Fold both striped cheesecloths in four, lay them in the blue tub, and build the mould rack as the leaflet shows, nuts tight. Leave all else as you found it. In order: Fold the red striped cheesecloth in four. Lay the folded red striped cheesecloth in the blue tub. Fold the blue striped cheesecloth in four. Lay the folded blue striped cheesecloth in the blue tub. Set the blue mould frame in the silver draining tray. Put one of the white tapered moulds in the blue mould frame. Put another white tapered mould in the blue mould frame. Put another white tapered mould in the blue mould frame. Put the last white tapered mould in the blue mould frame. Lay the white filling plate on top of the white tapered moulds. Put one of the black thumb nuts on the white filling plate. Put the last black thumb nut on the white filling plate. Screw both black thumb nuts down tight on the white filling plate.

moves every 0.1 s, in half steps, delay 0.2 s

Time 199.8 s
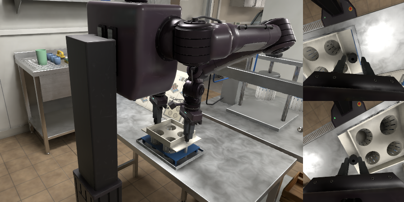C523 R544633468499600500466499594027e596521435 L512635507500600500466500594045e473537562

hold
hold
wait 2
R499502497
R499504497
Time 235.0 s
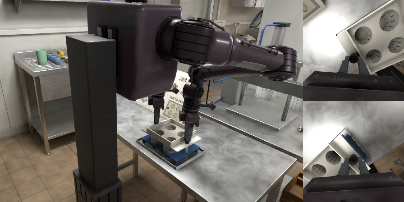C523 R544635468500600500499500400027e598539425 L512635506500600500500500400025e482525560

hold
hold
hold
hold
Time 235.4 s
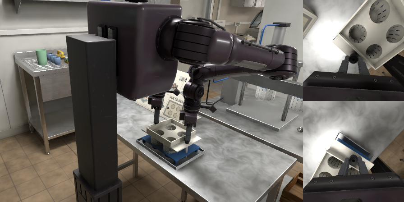C523 R545635468500600500489500401026e598539425 L512635506500600500490500401026e482524560

R498500499500502500490 L498500499500502500490
R498500499500510500500 L498500499500508500490
R498500499500538500500 L498500499500530500490e497504501
R498500499500566500500e500500500 L498500499500554500500e495512502
R498500499500578500500e500492504 L498500499500566500500
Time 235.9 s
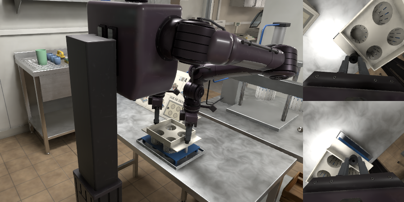C523 R545635468499600500488500401026e598539425 L512635506500600499490499401025e482524560

R498500499500582500500 L498500499501570498500
R498500499500586500500e500510494 L498500499500572500500e500500500
R500500500500588500500e501494503 L497500501500572500490e495508502
R500500500500588500500 L497500501500572500490
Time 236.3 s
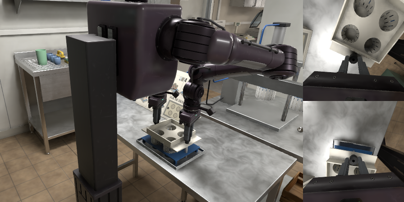C523 R545635468500600500439500421025e598540425 L512635506500600500449500414026e482524560

R499500502500588500490e500508496 L498500499500572500490
R500500500500588500490e501502498 L501500498500572500500e500500500
R500500500500582500490e503490503 L501500498500564500490e492514503
R500500500500552500490 L498500499500540500490
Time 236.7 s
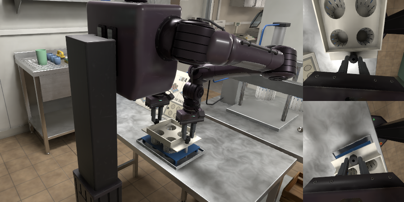C523 R544635468500600500404500473028e598540425 L512635506499600500412499452026e482524560

R501500498500518500490 L498500499501516498490
R501500498500506500490
R501500498500504500490
hold
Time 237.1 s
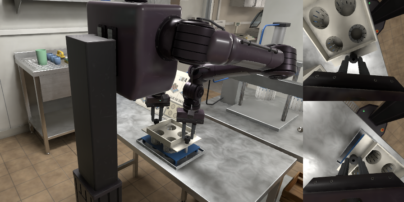C523 R544635468499600500401499510026e598539425 L512635506500600500402500479026e481526560

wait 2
R501500498501502498515 L499498497500502500515
R501500498501502498513 L499498497500502500512
hold
L501500498
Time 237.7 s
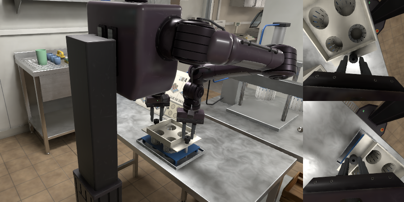C523 R544635468499600500401499511025e598539425 L511635506500600500402500480040e481526560

hold
hold
R499488497 L498490499
R499472497 L496472498
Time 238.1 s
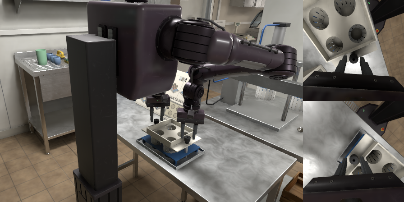C523 R545635468500600500401500512038e598539425 L512635506500600500402500481038e481526560

R502456496500500500532e506462500 L497456503500500500532
R506444492e510440498 L492444510
R518438482e514420482 L486438524
R535438469 L477438540
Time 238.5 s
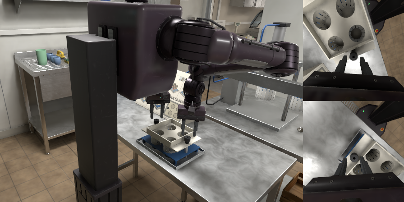C523 R545630468500600501401500512038e599535425 L512630507500600500402500481038e480522561

R542442461e511442431 L471442549
R542448461e511454422 L472446547
R535456467e504470432 L475456539
R527468477e500478452 L483470530
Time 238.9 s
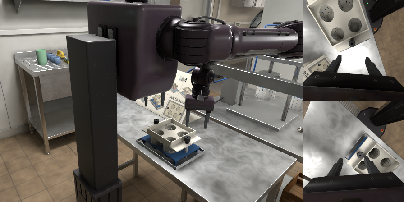C523 R552616462500600501401500512071e601520415 L507616515500600500402500481070e464514564

R517484485 L491484518
R509492495 L497490507
hold
hold
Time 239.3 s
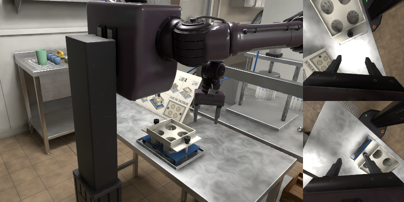C523 R558609457500600501401500512070e602515404 L503609522500600500402500481070e451510564

hold
hold
hold
hold
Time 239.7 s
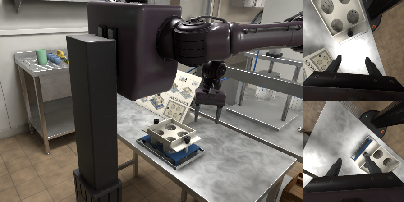C523 R559609457500600500401500512070e602515404 L504609522500600500402500481070e451510564

hold
hold
hold
hold
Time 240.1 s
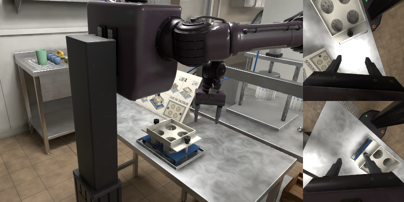C523 R559609457500600500401500512070e602515404 L503609522500600500402500481070e451510564

hold
hold
hold
hold
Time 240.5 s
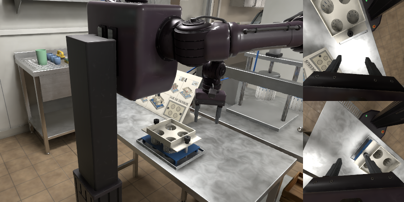C523 R559609457500600500401500512070e602515404 L503609522500600500402500481070e451510564

done
